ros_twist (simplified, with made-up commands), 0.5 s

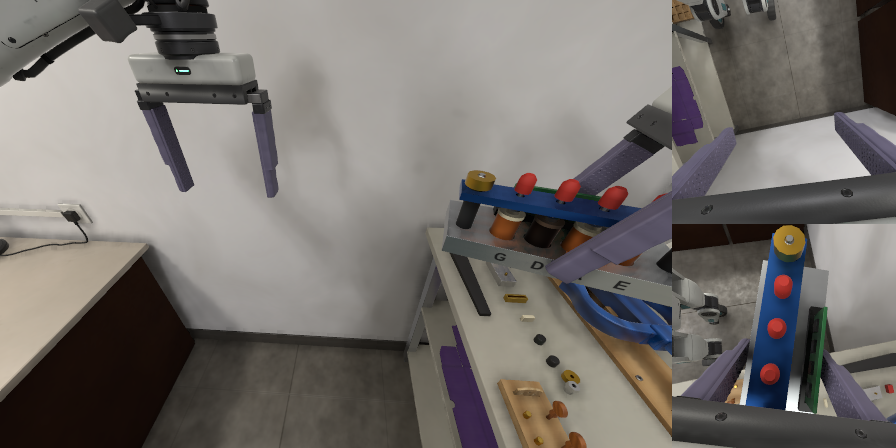R 417 -212 337, 11 37 -92, 97 -26 1, 86. L 485 219 346, 0 0 -100, 0 100 0, 128. Base. Head 7 37. Camera 158 11 531, 80 10 -60, 13 -99 0

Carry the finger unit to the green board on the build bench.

right_twist: {linear: {x: -0.001, y: -0.002, z: -0.001}, angular: {x: 0.00, y: 0.00, z: 0.00}}
right_gripper: {position: 0.076}
left_twist: {linear: {x: 0.002, y: -0.002, z: -0.001}, angular: {x: 0.00, y: 0.00, z: 0.00}}
left_gripper: {position: 0.128}
cmd_vel: {linear: {x: 0.002, y: 0.000}, angular: {z: -0.403}}
head: {pan: 0.00, tilt: 0.00}
